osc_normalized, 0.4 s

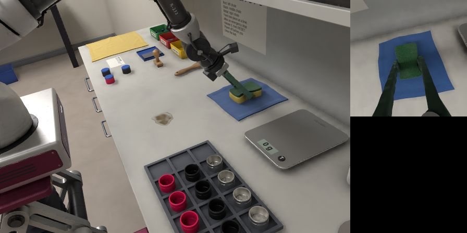R 733 81 30, 59 -1 -81, -1 -100 0, 50. Camera 264 -644 541, 23 79 -56, 91 -38 -16

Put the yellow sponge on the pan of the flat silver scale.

[0.000, 0.001, 0.206, 0.000, 0.000, 0.000, -0.02]
